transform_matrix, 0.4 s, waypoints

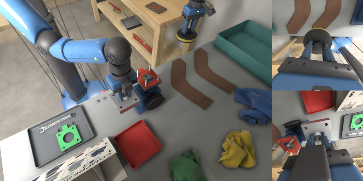R 614 -188 1073, 1 0 -100, -46 -89 -1, 25. L 689 298 1107, 0 0 -100, -60 -80 0, 36. Base. Camera 827 -452 1589, -29 49 -82, 86 51 0
right matrix: 0.890 -0.456 0.014 0.614 -0.456 -0.890 0.004 -0.188 0.010 -0.010 -1.000 1.073; gripper: 0.025
left matrix: 0.797 -0.604 0.000 0.689 -0.604 -0.797 -0.003 0.298 0.002 0.002 -1.000 1.107; gripper: 0.036
base: 0.000 0.000 0.000

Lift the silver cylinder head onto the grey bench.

right matrix: 0.890 -0.457 0.003 0.612 -0.457 -0.890 -0.003 -0.190 0.004 0.001 -1.000 0.961; gripper: 0.000
left matrix: 0.797 -0.604 0.001 0.688 -0.604 -0.797 -0.004 0.298 0.003 0.002 -1.000 1.107; gripper: 0.000
